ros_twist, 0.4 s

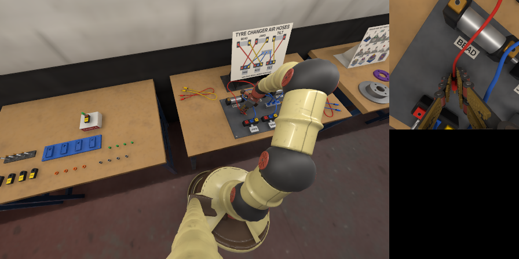R 631 -59 29, 5 8 -100, 90 -44 1, 12. Base. Camera 39 202 865, 41 8 -91, 18 -98 0

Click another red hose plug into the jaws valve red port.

twist: {linear: {x: -0.003, y: -0.006, z: 0.076}, angular: {x: 0.00, y: 0.00, z: 0.00}}
gripper: {position: 0.000}
cmd_vel: {linear: {x: 0.000, y: 0.000}, angular: {z: 0.000}}
